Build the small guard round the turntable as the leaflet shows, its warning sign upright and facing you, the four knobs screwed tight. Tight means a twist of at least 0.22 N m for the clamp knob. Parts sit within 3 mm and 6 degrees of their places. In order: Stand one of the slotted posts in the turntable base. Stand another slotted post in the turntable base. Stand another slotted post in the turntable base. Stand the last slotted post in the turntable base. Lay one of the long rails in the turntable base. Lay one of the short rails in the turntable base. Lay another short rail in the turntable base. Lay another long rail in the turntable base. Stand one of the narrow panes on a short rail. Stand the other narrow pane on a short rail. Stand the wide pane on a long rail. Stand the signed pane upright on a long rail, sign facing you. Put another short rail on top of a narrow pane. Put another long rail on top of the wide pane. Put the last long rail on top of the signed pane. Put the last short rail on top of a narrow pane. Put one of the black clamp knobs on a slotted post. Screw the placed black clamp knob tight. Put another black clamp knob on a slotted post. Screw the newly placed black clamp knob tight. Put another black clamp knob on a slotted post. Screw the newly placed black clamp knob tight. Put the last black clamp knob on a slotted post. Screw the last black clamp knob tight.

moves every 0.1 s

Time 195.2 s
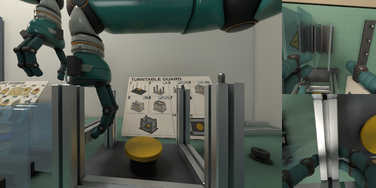C499 R474517298500600501600500490024t500479645i512520646m488520646e548456293 L431484321500600500509500600056t500537645i512465646m488464647e381438267 E506500

R500506499
R500505499
R500505500
R500505500
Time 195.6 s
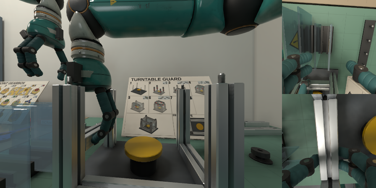C499 R474520298500600501600500490024t500479645i512520646m488520646e548458293 L431484321500600500509500600056t500537645i512465646m488464647e381438267 E506500

R500505500
R500505500
R500505500
R500505500
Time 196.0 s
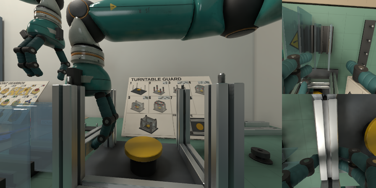C499 R474522298500600501600500490024t500479645i512520646m488520646e548459293 L431484321500600500509500600056t500537645i512465646m488464647e381438267 E506500

R500506500e500499500
R501506500
R501505500
R500505500
